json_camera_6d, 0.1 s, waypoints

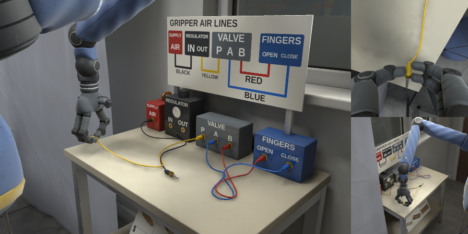R -289 81 1129, 0 95 30, -46 27 -84, 8, tips 0 -18 158, 15 12 160, -15 13 160. Camera 447, -1 -96 -29
{"arm": {"position": [-0.289, 0.081, 1.129], "rotation": [0.887, 0.140, -0.441, -0.463, 0.269, -0.845], "gripper": 0.008, "thumb": [0.000, -0.018, 0.158], "index": [0.015, 0.012, 0.160], "middle": [-0.015, 0.013, 0.160]}}

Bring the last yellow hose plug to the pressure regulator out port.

{"arm": {"position": [-0.287, 0.075, 1.127], "rotation": [0.886, 0.137, -0.442, -0.463, 0.269, -0.845], "gripper": 0.000, "thumb": [0.000, -0.012, 0.155], "index": [0.015, 0.007, 0.157], "middle": [-0.015, 0.008, 0.157]}}
